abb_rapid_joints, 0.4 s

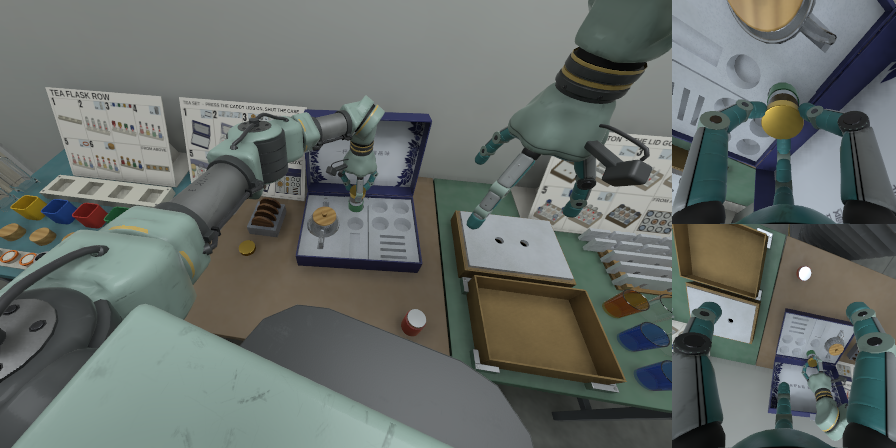R joints 107 29 -83 106 -115 125 126, 441 -107 411, 0 0 -100, 0 100 0, 142, tips 0 -82 147, 71 41 147, -71 41 147. L joints 76 16 -86 46 -129 97 83, 647 178 116, 0 0 -100, 14 99 0, 42, tips 0 27 146, 26 -15 146, -25 -15 146. Torso joints 463. Base. Head 22 52. Camera 98 27 691, 56 23 -80, 37 -93 0
T_ROB_R: MoveAbsJ [107.2,29.1,-82.7,106.1,-115.0,125.1,125.9], vmax, fine, tool0;
T_ROB_R: g_MoveTo 142.1;
T_ROB_R: Set_thumb [0.0,-81.8,146.7];
T_ROB_R: Set_index [70.8,40.7,146.7];
T_ROB_R: Set_middle [-70.7,40.7,146.7];
T_ROB_L: MoveAbsJ [76.4,16.3,-86.4,46.4,-129.1,96.7,82.9], vmax, fine, tool0;
T_ROB_L: g_MoveTo 41.7;
T_ROB_L: Set_thumb [0.0,27.0,146.1];
T_ROB_L: Set_index [26.1,-15.3,146.0];
T_ROB_L: Set_middle [-25.2,-14.8,146.0];
Set_torso [462.7];
Set_base [0.0,0.0,0.0];
Set_head [21.8,52.4];

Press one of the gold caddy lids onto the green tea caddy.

T_ROB_L: MoveAbsJ [75.6,16.0,-86.2,45.8,-129.2,95.6,83.1], vmax, fine, tool0;
T_ROB_L: g_MoveTo 26.9;
T_ROB_L: Set_thumb [0.0,10.3,138.9];
T_ROB_L: Set_index [4.1,-2.7,135.8];
T_ROB_L: Set_middle [-4.0,-2.4,135.7];
Set_base [-0.1,0.1,0.0];
Set_head [21.9,52.4];
